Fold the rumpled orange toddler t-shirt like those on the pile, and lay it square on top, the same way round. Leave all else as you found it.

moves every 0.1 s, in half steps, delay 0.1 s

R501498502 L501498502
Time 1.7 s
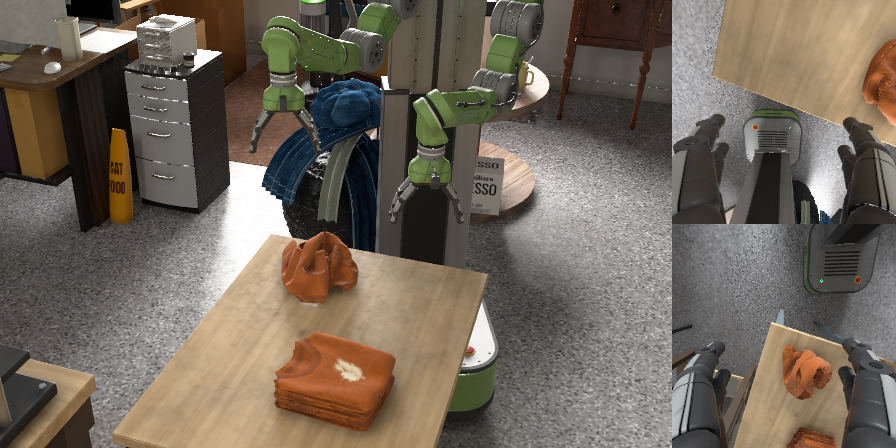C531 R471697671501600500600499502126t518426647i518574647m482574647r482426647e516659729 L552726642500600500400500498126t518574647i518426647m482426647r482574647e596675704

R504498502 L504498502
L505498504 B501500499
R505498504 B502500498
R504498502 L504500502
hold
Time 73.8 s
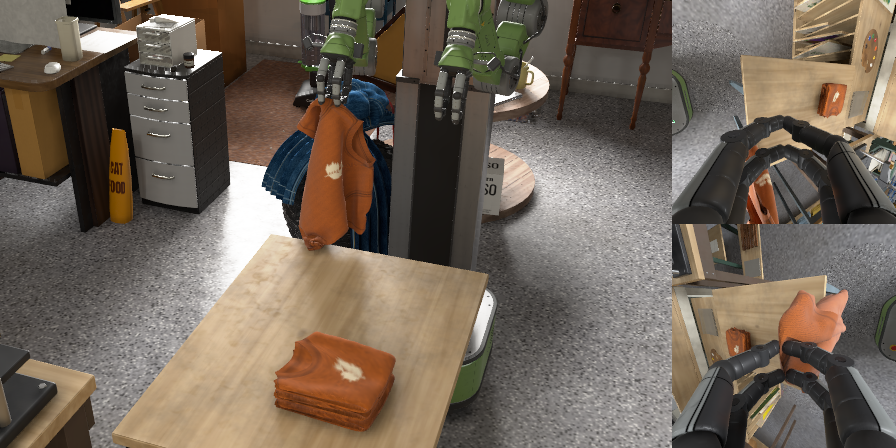C531 R498669667484587453529549582000t519490644i518505642m482508643r482494643e515670750 L560667645483586452471450418000t518504646i518495647m482496644r482506644e599670719

hold
hold
hold
hold
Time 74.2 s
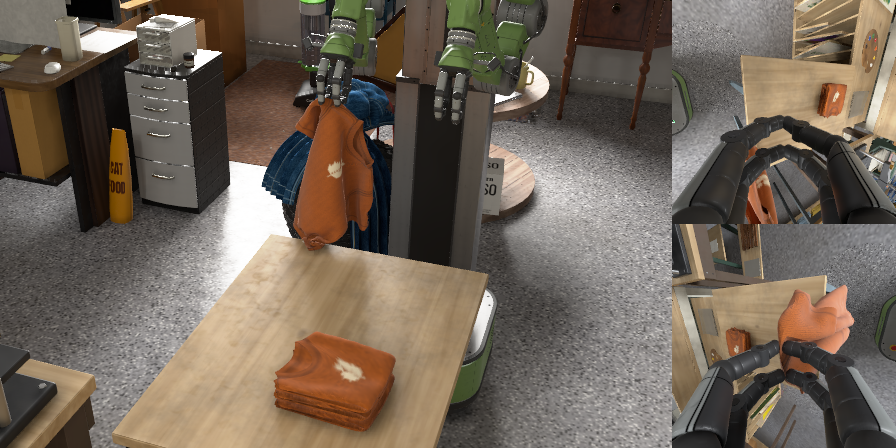C531 R498669667484587453529549582000t519490644i518505642m482508643r482494643e515670750 L560667646483586452471450418000t518504646i518495647m482496644r482506644e599670719

hold
hold
hold
hold
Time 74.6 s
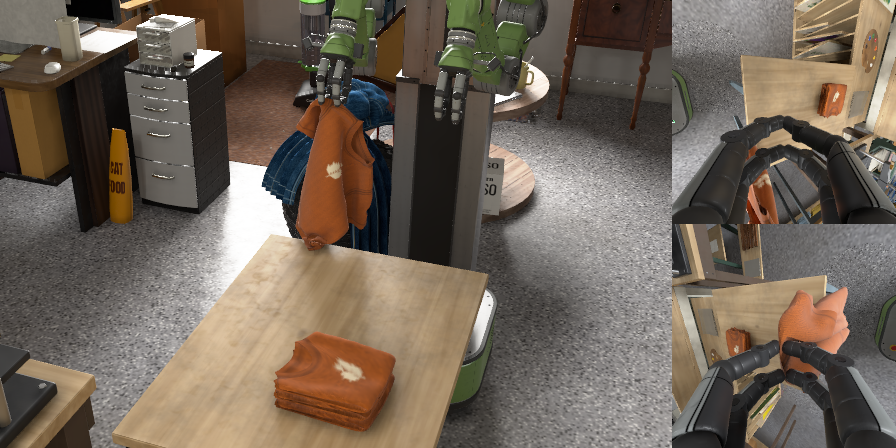C531 R498669667484587453529549582000t519490644i518505642m482508643r482494643e515670750 L560667645483586452471450418000t518504646i518495647m482496644r482506644e599670719

hold
hold
hold
hold
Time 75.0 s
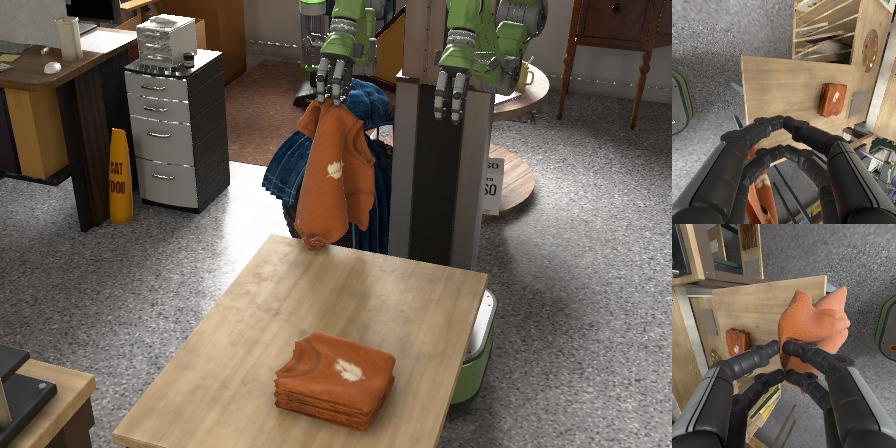C531 R498669667484587453529549582000t519490644i518505642m482508643r482494643e515670750 L560667646483586452471450418000t518504646i518495647m482496644r482506644e599670719

hold
hold
hold
hold
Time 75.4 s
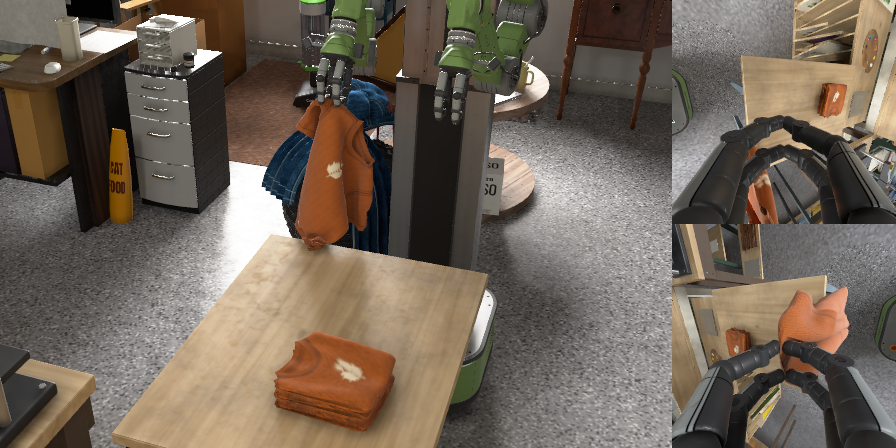C531 R498669667484587453529549582000t519490644i518505642m482508643r482494643e515670750 L560667645483586452471450418000t518504646i518495647m482496644r482506644e599670719

hold
hold
hold
hold
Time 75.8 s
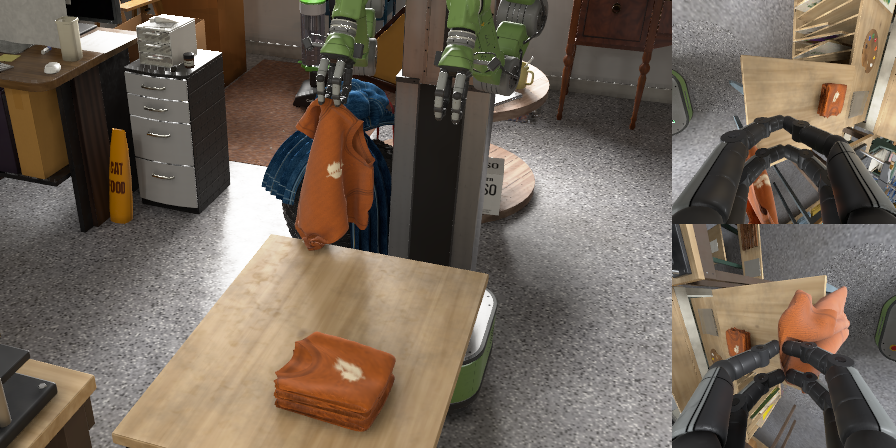C531 R498669667484587453529549582000t519490644i518505642m482508643r482494643e515670750 L560667645483586452471450418000t518504646i518495647m482496644r482506644e599670719

hold
hold
hold
hold
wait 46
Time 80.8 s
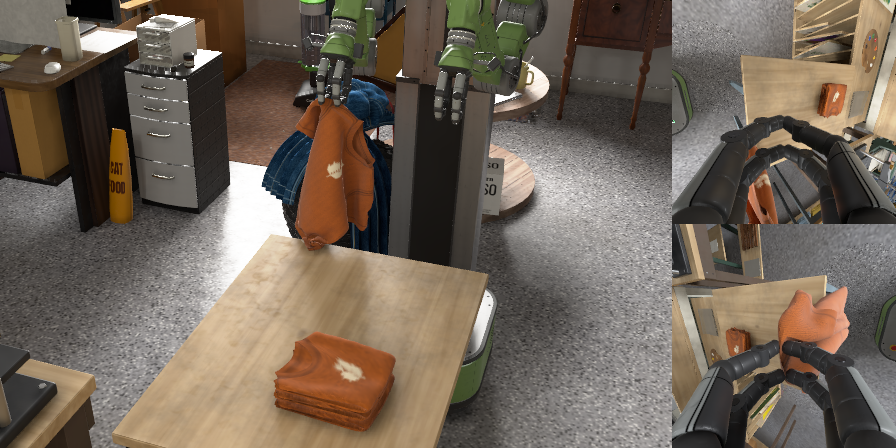C531 R498669667484587453529549582000t519490644i518505642m482508643r482494643e515670750 L560667645483586452471450418000t518504646i518495647m482496644r482506644e599670719

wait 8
L504500500499500498500
L509500495497500495500
L513502490495502491500
L519504486493502488500
L525504480491502485500
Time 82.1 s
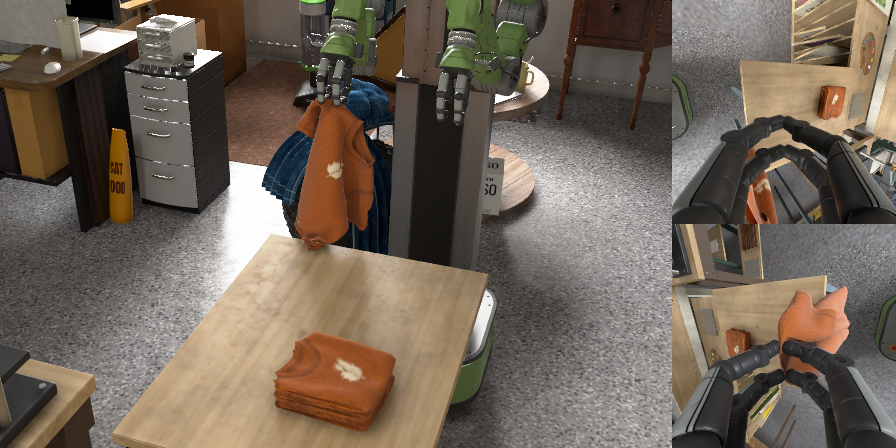C531 R498669667484587453529549582000t519490644i518505642m482508643r482494643e515670750 L562667644486586451469449420000t518504646i518495647m482496644r482506644e599670719

L530504477488502480500
L534504472485504476500e504504507
L539502467483506473500e505502509
L542498465481506469500e507504507
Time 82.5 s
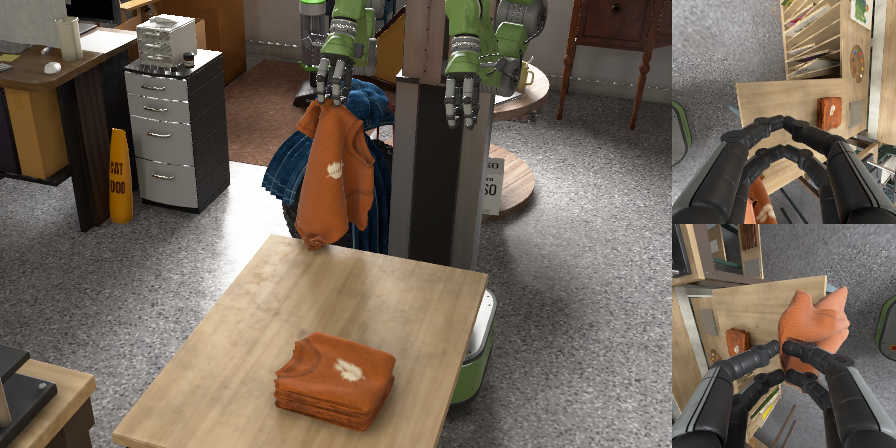C531 R498669667484587453529549582000t519490644i518505642m482508643r482494643e515669750 L568668639497583444460448424000t518504646i518495647m482496644r482506644e600671720

L544496461479508466500e505506509
L547494457479508461500e506506510
L547490457477510458500e506504510
L546484456475512455500e507506512
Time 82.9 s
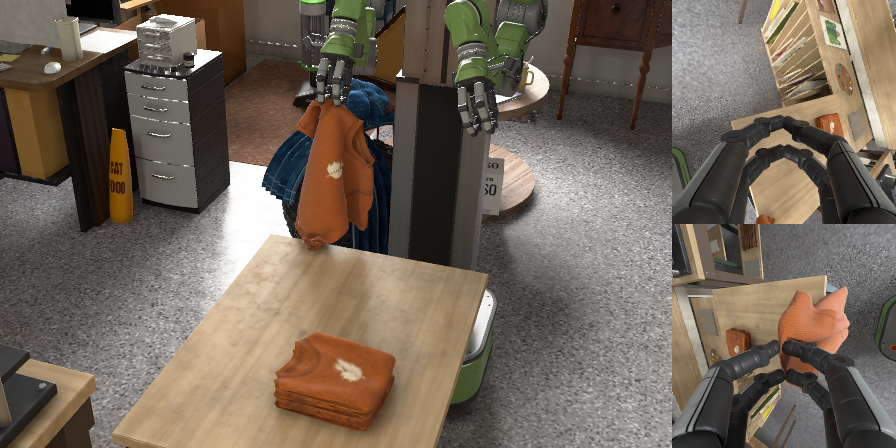C531 R498669667484587453529549582000t519490644i518505642m482508643r482494643e515669750 L576668631510575435446449433000t518504646i518495647m482496644r482506644e601671721

L542478453475514452500e509506511
L536472455476516449500e507504512
Re500502500 L530470456474518446500e510504517
L519468458472522442500e510508517
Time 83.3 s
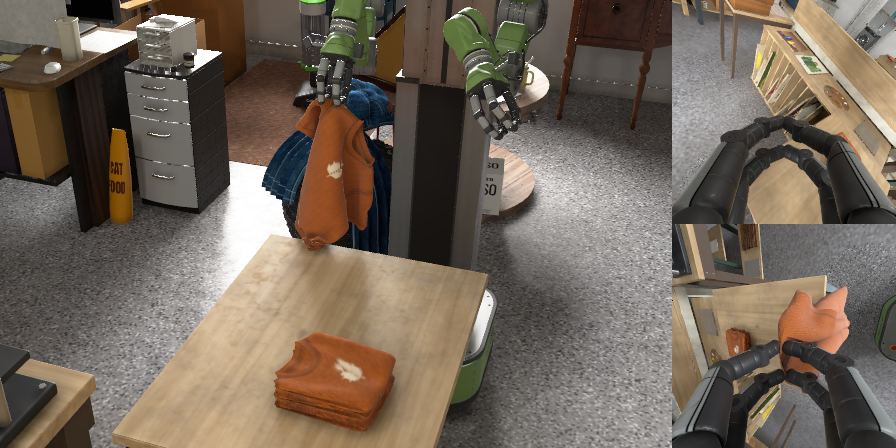C531 R498669667484587453529549582000t519490644i518505642m482508643r482494643e515669750 L586663619527555421423464448000t518504646i518495647m482496644r482506644e603672723

Re501502497 L508464460472524439500e511506519
L496462463473526437500e509508515
L484462465473528437500e510506517
Re500502500 L469468472472530435500e511506519
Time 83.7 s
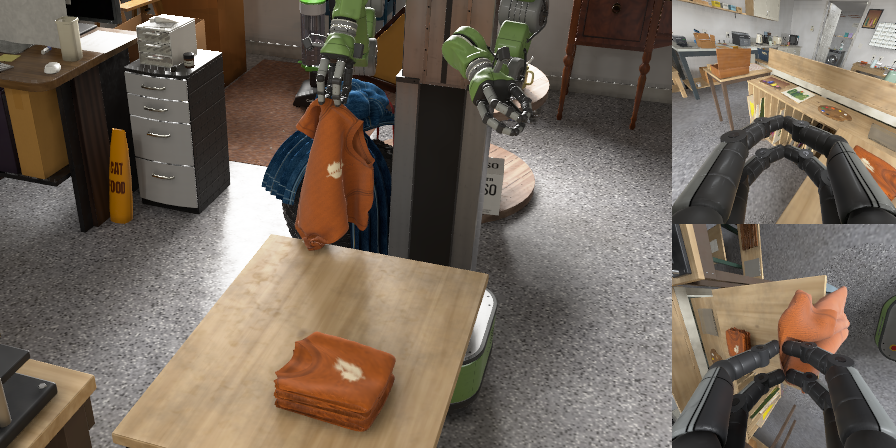C531 R498669667484587453528549582000t519490644i518505642m482508643r482494643e515670750 L588655610531527409406494466000t518504646i518495647m482496644r482506644e605673726

L454474479473534432500
L441482487473536432500
L428488493473540432500
L418498501474542431500
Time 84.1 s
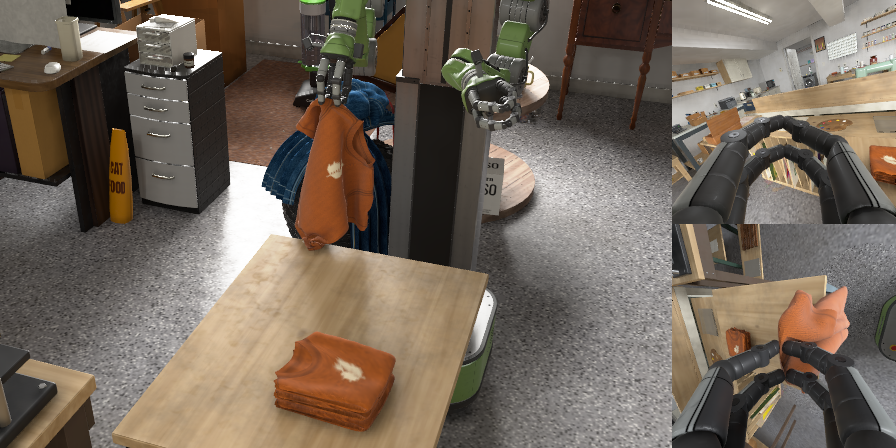C531 R498669667484587453529549582000t519490644i518505642m482508643r482494643e515670750 L579649604515498401408535485000t518504646i518495647m482496644r482506644e607674730

L414506505473542432500
L411512512471542433500
L414518517469542434500
L418522519469542434500
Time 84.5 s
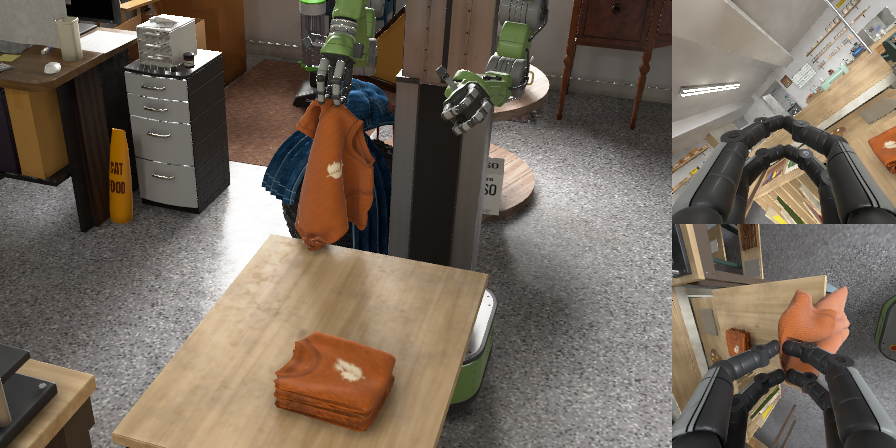C531 R498669667484587453529549582000t519490644i518505642m482508643r482494643e515670750 L560650605481480404433574498000t518504646i518495647m482496644r482506644e608676732

L426522521466540436500
L436524522463538439500
L446526523459538441500
L457528526457538444500
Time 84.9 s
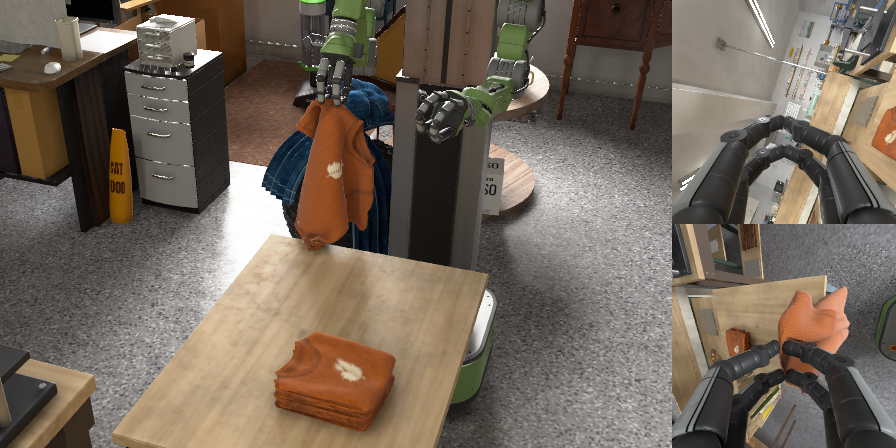C531 R498669667484587453529549582000t519490644i518505642m482508643r482494643e515670750 L544655609445476420472596491000t518504646i518495647m482496644r482506644e608677730

L467534530456538447500
L479538534455536450500
L488542538455536453500
L496546540454536455500
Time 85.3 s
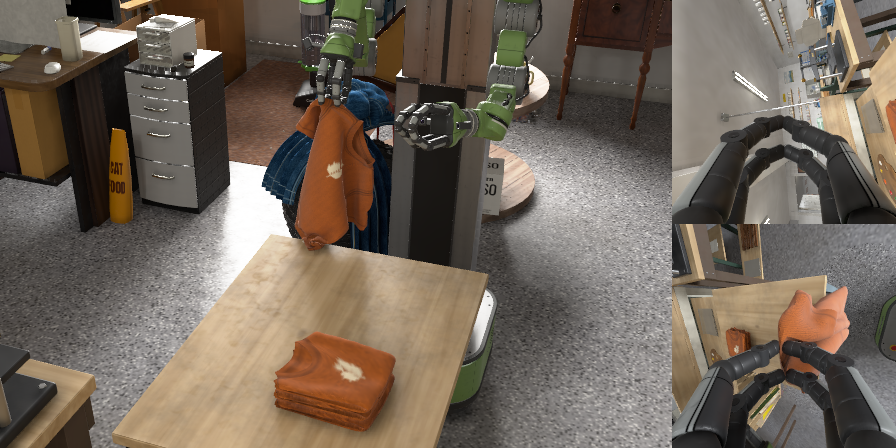C531 R498669667484587453529549582000t519490644i518505642m482508643r482494643e515670750 L535662615419482444504593464000t518504646i518495647m482496644r482506644e607679724

L503552540455536457500
L513554541456536459500
L521556541457536463500
L529556541458536465500
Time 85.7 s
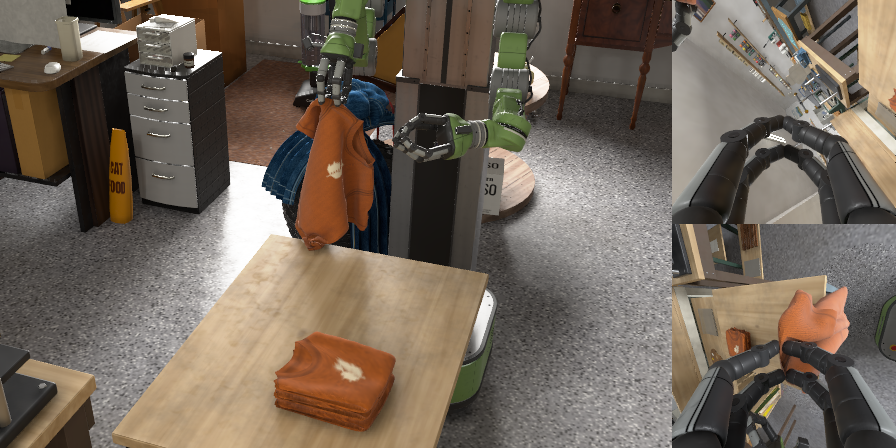C531 R498669667484587453529549582000t519490644i518505642m482508643r482494643e515670750 L536673624405495470517573434000t518504646i518495647m482496644r482506644e608678719

L537556541460536468500
L542554538461536470500
L547554535463536474500
L550554533466534474500
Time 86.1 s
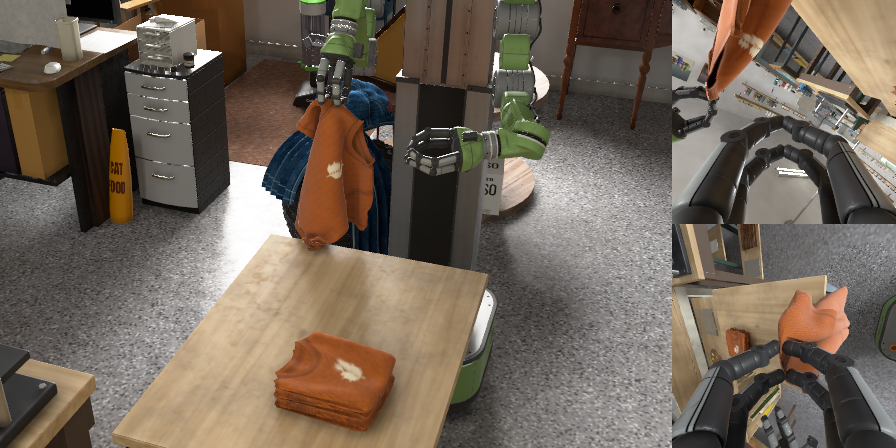C531 R498669667484587453529549582000t519490644i518505642m482508643r482494643e515670750 L542686633401512494512547412000t518504646i518495647m482496644r482506644e609678714

L551550530468532478500
L552548527470532481500
L552544524472530482500
L553540522475528482500
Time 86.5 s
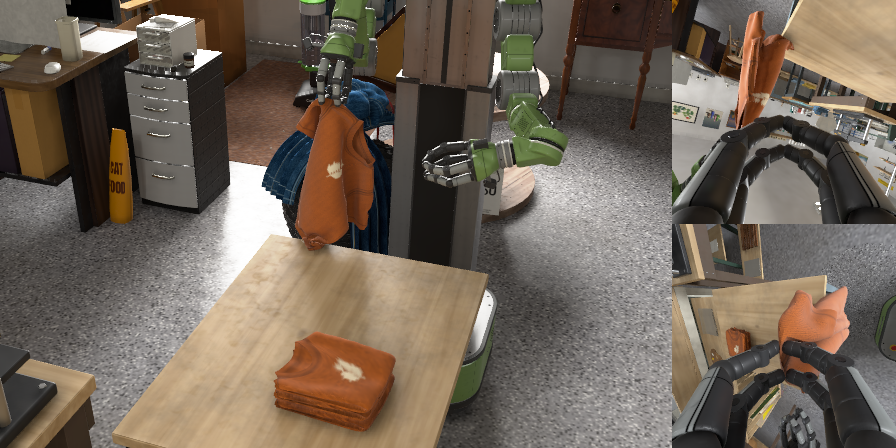C531 R498669667484587453528549582000t519490644i518505642m482508643r482494643e515670750 L553697639405528511496524403000t518504646i518495647m482496644r482506644e611677710

L551536518477524486500
L545532517480522486500
L542528514481520488500
L537522510485518491500
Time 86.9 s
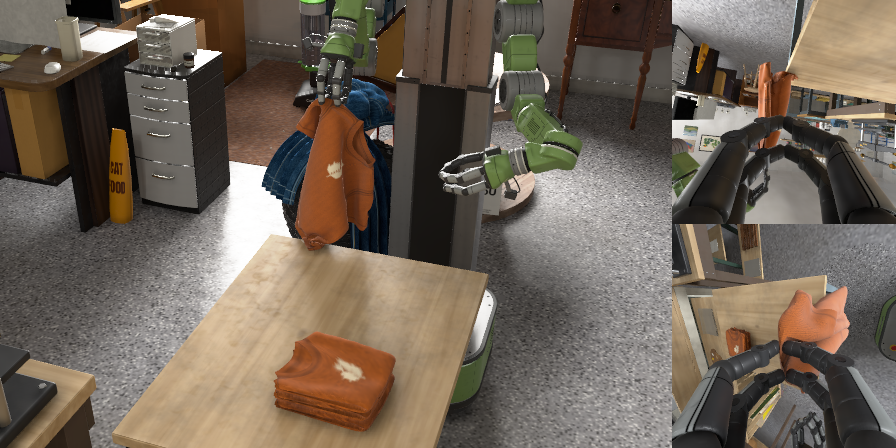C531 R498669667484587453528549582000t519490644i518505642m482508643r482494643e515670750 L564706643411541522481510402000t518504646i518495647m482496644r482506644e613676707

L531520509488516491500
L524516509490512492500
L519512507492510495500
L512506504
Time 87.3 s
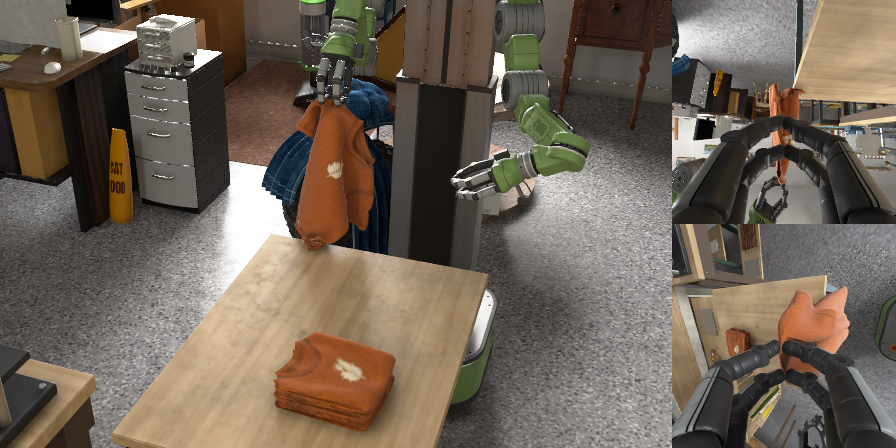C531 R498669667484587453528549582000t519490644i518505642m482508643r482494643e515670750 L571710645417548527470502405000t518504646i518495647m482496644r482506644e614675705

L507502503496504498500
L502500503499502498500
hold
hold
